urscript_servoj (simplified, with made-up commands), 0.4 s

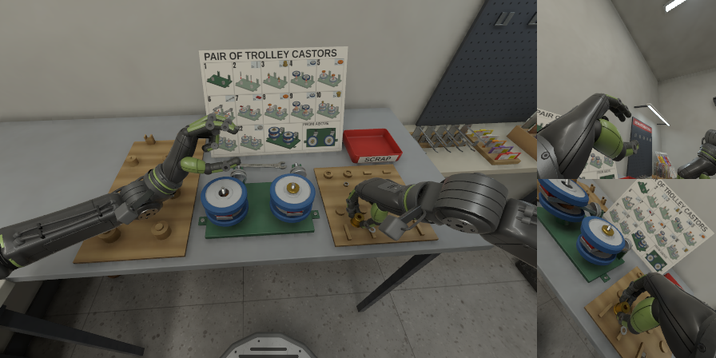R joints 32 67 -35 140 53 -71 38, 377 -203 52, 4 4 -100, 91 41 5, 15, tips 15 31 124, 23 61 125, 7 61 125, -10 40 60, -21 40 55. L joints 50 58 -73 112 48 42 55, 430 68 214, 7 -100 1, -50 -4 -87, 44, tips 15 -17 124, 24 -76 125, 6 -76 125, -10 -40 66, -22 -39 59. Torso joints 380. Base. Head 0 48. Camera 100 0 489, 67 0 -74, 0 -100 0
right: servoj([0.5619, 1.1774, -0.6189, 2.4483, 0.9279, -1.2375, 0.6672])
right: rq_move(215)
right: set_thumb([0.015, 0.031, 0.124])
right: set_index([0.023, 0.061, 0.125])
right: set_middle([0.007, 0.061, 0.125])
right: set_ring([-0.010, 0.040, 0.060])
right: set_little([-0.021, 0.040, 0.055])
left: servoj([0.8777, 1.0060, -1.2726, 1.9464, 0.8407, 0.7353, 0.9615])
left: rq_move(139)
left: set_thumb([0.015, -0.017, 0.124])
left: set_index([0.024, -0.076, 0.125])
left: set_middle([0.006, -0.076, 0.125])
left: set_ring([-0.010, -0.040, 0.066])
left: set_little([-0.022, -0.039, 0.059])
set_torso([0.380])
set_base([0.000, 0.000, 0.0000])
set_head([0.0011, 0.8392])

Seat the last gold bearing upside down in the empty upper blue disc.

right: servoj([0.4706, 1.2375, -0.4717, 2.4276, 1.1231, -0.7904, 0.5398])
right: rq_move(254)
right: set_thumb([0.015, 0.039, 0.122])
right: set_index([0.023, 0.057, 0.124])
right: set_middle([0.006, 0.057, 0.124])
right: set_ring([-0.010, 0.041, 0.057])
right: set_little([-0.021, 0.041, 0.052])
left: set_little([-0.021, -0.039, 0.059])
set_base([0.000, 0.000, -0.0002])
set_head([0.0040, 0.8372])
